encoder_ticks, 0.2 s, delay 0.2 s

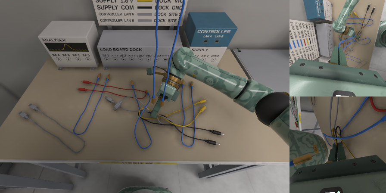R joints 66 24 -68 86 145 -112 24, 392 -34 40, -60 44 -67, 68 -16 -71, 4. L joints 143 12 -83 100 142 -108 20, 389 -39 418, 48 -15 -87, -83 26 -50, 2. Torso joints 306. Base. Head 0 54. Camera 152 0 473, 59 0 -80, 0 -100 0
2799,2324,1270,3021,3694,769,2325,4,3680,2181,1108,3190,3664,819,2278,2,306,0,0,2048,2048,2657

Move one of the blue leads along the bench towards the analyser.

2800,2322,1270,3019,3694,768,2324,24,3675,2197,1108,3199,3662,818,2272,0,306,0,0,2048,2048,2655
